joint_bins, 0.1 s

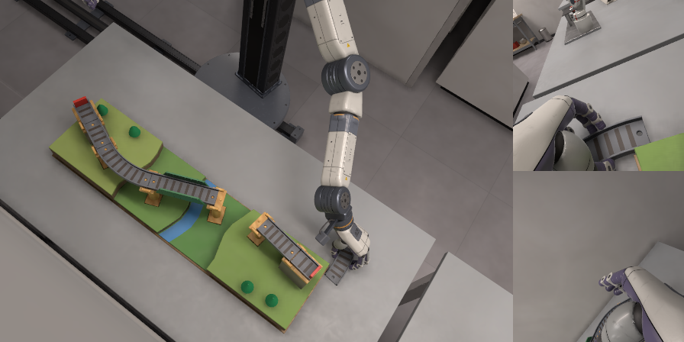R joints 40 40 -49 141 9 -61 148, 482 -15 1172, 37 93 -4, 90 -37 -22, 96, tips 15 -12 123, 21 106 124, 4 106 125, -13 107 122, -28 104 102. L joints 21 54 -9 40 16 -55 94, 429 811 776, 23 10 -97, 29 -96 -3, 39, tips 15 -19 124, 24 -73 125, 7 -74 125, -10 -40 64, -21 -40 58. Torso joints 736. Base. Camera 889 782 2033, -34 -24 -91, -70 71 8

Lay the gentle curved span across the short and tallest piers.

128 128 128 128 128 128 128 255 128 128 128 128 128 128 128 128 128 128 128 128 128 128 128 125 131 130 135 130 124 128 65 128 128 128 128 129 128 128 129 127 128 128 127 128 128 127 128 128 128 128
